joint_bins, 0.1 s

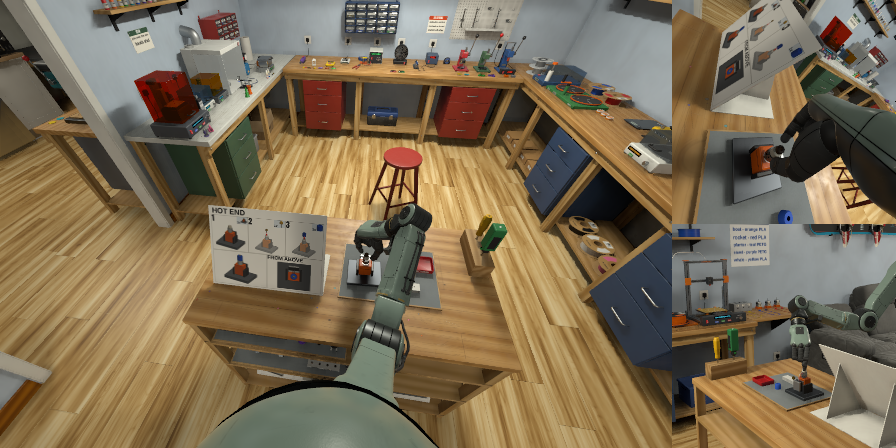R joints 32 33 78 35 -97 -62, 658 -222 140, 0 0 -100, 78 63 0, 17, tips 20 31 149, 20 82 150, 8 53 83, -13 49 78. Torso joints 723. Base. Camera 110 -15 865, 69 -12 -71, -17 -98 0

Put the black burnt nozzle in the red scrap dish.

125 119 142 115 138 157 39 128 128 128 128 128 128 128 128 128 128 128 128 128 128 128 128
